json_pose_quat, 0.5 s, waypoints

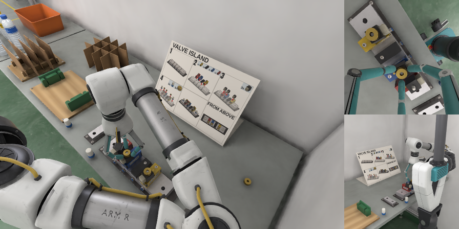R 299 -202 110, 2 1 -100, -42 91 0, 30, tips 0 -21 200, 18 10 200, -19 11 199. Base. Camera 134 -532 696, 51 42 -75, 65 -76 2
{"arm": {"position": [0.299, -0.202, 0.110], "rotation": [0.009, -0.214, 0.977, 0.002], "gripper": 0.030, "thumb": [0.000, -0.021, 0.200], "index": [0.018, 0.010, 0.200], "middle": [-0.019, 0.011, 0.199]}, "base": [0.000, 0.000, 0.000]}

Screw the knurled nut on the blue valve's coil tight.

{"arm": {"position": [0.298, -0.201, 0.110], "rotation": [0.008, -0.526, 0.851, 0.002], "thumb": [0.000, -0.021, 0.199], "index": [0.018, 0.011, 0.199]}}
